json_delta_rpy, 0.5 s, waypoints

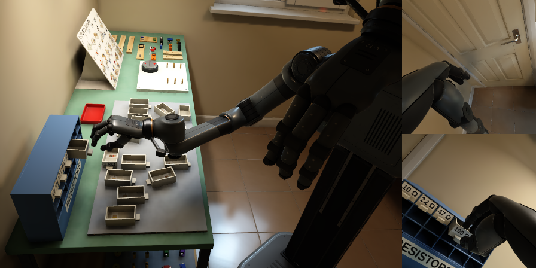R 628 -513 195, 59 -42 -69, 55 -40 73, 15, tips 16 31 123, 25 63 125, 6 63 124, -13 40 64. L 603 60 581, 0 0 -100, -100 0 0, 96, tips 17 13 122, 29 -106 123, 6 -107 125, -18 -107 121. Camera 923 182 812, -57 -55 -61, -75 65 11

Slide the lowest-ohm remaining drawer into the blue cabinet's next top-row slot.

{"right": {"position": {"x": 22.1, "y": -12.8, "z": -35.0}, "rotation": {"roll": 0.0, "pitch": -0.2, "yaw": 0.0}, "thumb": {"thumb_x": 0.9, "thumb_y": -0.7, "thumb_z": 0.4}, "index": {"index_x": 0.4, "index_y": 0.1, "index_z": 0.0}, "middle": {"middle_x": 0.0, "middle_y": 0.3, "middle_z": -0.6}, "ring": {"ring_x": 0.0, "ring_y": 1.0, "ring_z": 3.0}}, "left": {"position": {"x": 0.6, "y": 0.6, "z": -0.4}, "rotation": {"roll": 0.0, "pitch": 0.0, "yaw": -0.1}}}
